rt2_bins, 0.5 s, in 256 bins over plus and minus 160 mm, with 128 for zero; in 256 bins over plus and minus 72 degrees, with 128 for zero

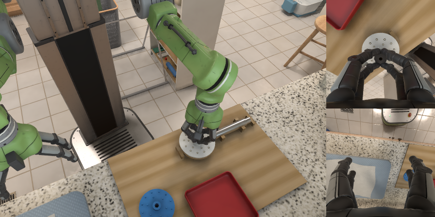R 441 -254 1043, 0 0 -100, 0 100 0, 126, tips 18 -74 147, 18 74 147, -18 74 147, -18 -74 147. L 529 145 937, 0 0 -100, -81 -59 0, 0, tips 19 8 145, 18 -8 145, -18 -7 145, -18 6 146. Camera 759 -141 1531, -50 34 -80, 56 83 1

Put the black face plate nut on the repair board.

0 128 128 128 128 128 128 0 128 128 128 128 128 128 128 128 128 128 128 128 128 128 130 128 128 218 255 128 128 128 128 128 128 128 128 128 128 128 128
